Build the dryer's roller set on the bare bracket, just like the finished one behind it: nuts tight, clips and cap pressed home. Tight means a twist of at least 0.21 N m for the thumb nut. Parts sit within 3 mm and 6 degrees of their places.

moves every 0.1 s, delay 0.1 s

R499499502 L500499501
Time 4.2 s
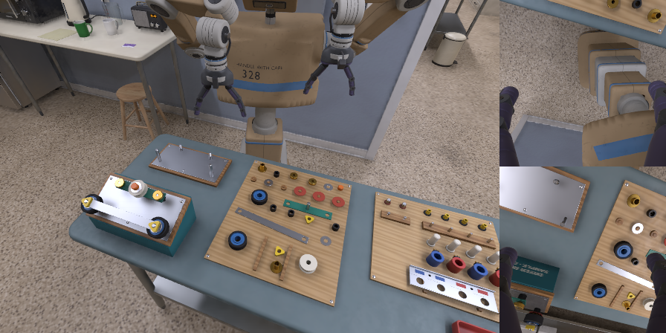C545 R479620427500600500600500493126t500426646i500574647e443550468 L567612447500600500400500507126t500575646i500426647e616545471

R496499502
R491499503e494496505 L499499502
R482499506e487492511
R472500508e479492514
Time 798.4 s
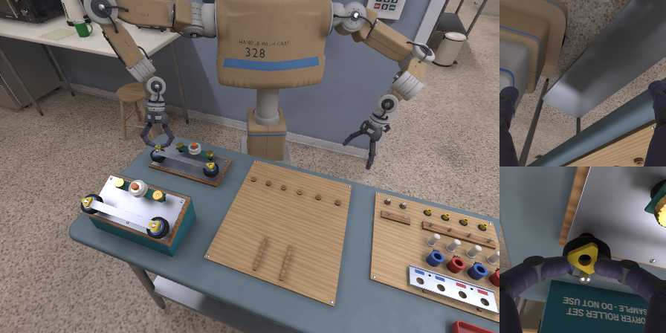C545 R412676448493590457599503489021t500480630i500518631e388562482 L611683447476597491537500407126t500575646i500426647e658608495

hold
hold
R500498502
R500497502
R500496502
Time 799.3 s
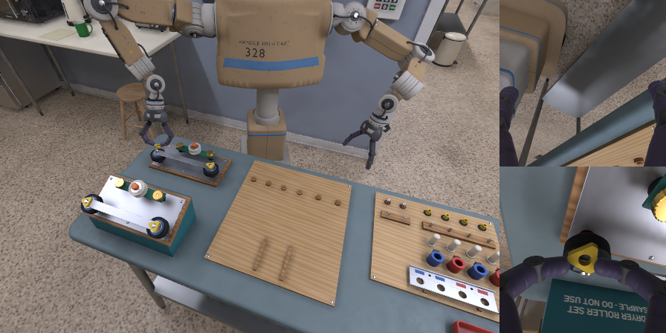C545 R413673448493591460599503487021t500480630i500518631e392557479 L610683448477597491537500407126t500575646i500426647e658608495

R500494500508504498500
R499494498508504498500
R499495498508504498500e515488487
R499495497508504498500
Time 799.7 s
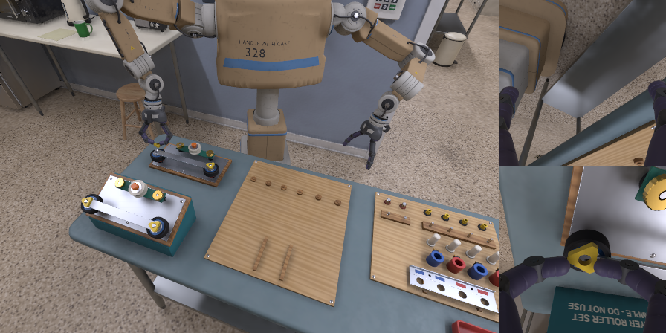C545 R412671448494596473598501481020t500480630i500518631e399550472 L611683447476597491537500407126t500575646i500426647e658608496

R500496497507504498500e509493492
R500497497507504498500e506496495
R499497497508504498500e506498495
R499497496508504499500
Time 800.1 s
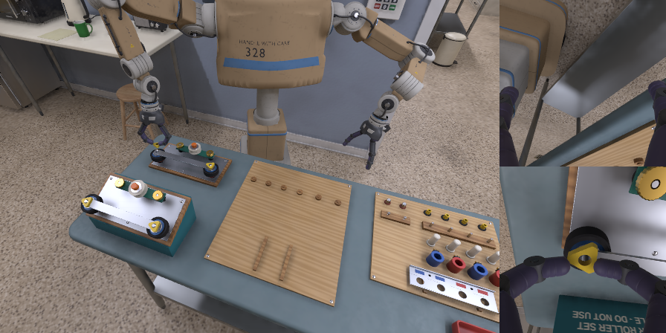C545 R412671446495598483597500475020t500481630i500517630e402548470 L611683448476597491537500407126t500575646i500426647e658608496

R499498495506504499500e503501495
R500499495505503499500
R500499495504502499500e500504497
R500499495504502499500
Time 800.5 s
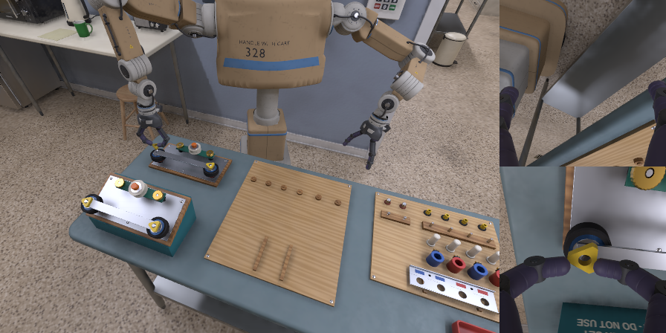C545 R412670444496600492596501471020t500481630i500517630e403548468 L611683447476597491537500407126t500575646i500426647e658607496

R499498496504502499500e499504498
R499499497503502499500
Re498505499
R500499500
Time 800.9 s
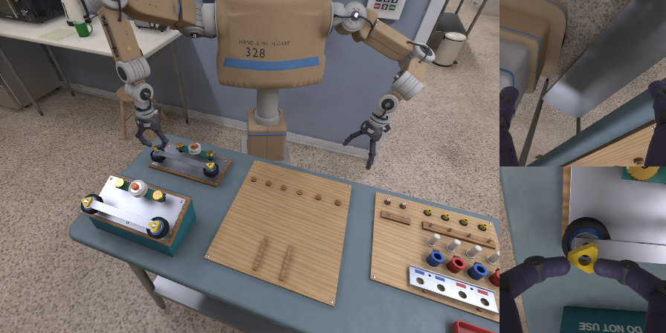C545 R412671442498600496595501468020t500481630i500517630e402550468 L611683447476597491537500407126t500575646i500426647e658607496

R500499500500500500500
R500499501
hold
hold
hold
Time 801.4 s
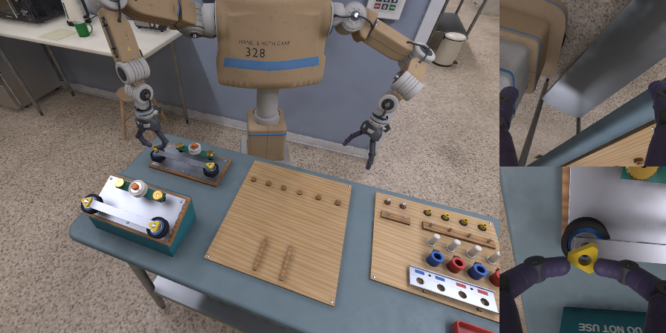C545 R412671442498600497595501468020t500481630i500517630e402550468 L611683447476597491537500407126t500575646i500426647e658607496

R500499501499500500500
R500500502498500500500
R500501502498500500500
R501501502498500500500
R501500501497500500500
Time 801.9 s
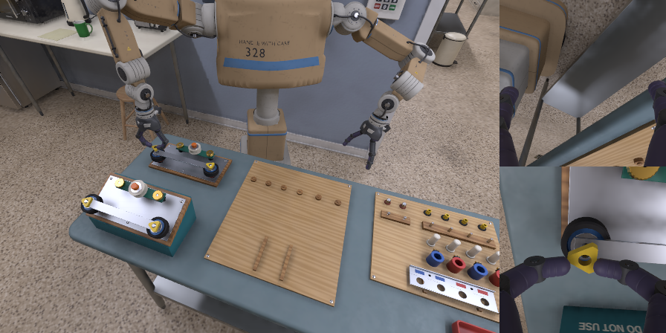C545 R412671442497600494595500468020t500481630i500517630e401551468 L611683447476597491537500407126t500575646i500426647e658607496

R501500501
R500500501499500501500
hold
hold
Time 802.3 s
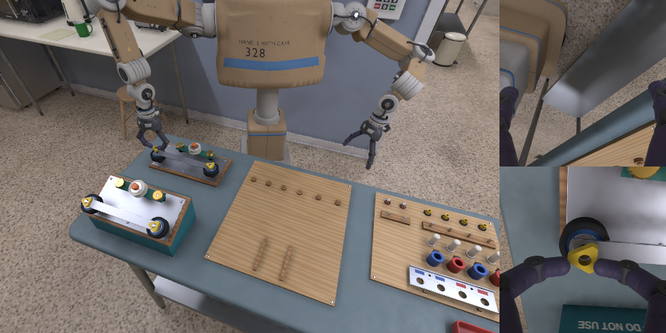C545 R412672442497600492595501468020t500481630i500517630e400551468 L611683447476597491537500407126t500575646i500426647e658607496

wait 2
R499499501
hold
R500500501
R500501501
hold
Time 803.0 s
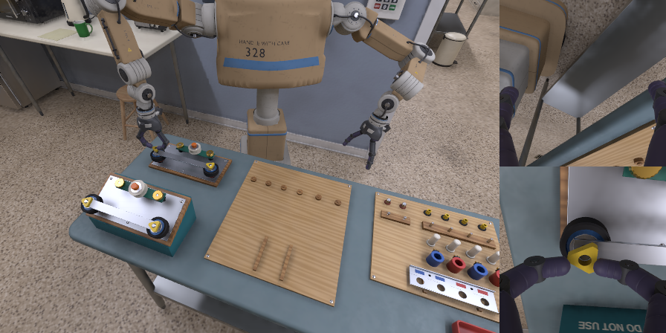C545 R412672442497600492595501468020t500481630i500517630e400552468 L611683447476597491537500407126t500575646i500426647e658607496

R500500501
R500500501
R500501501
hold
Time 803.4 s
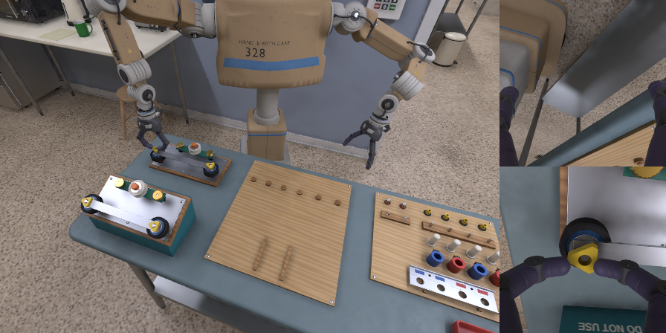C545 R412673442497600492595501468020t500481630i500517630e400552468 L611683447476597491537500407126t500575646i500426647e658607496

R499500501
R499500501
R500500501
R500501501
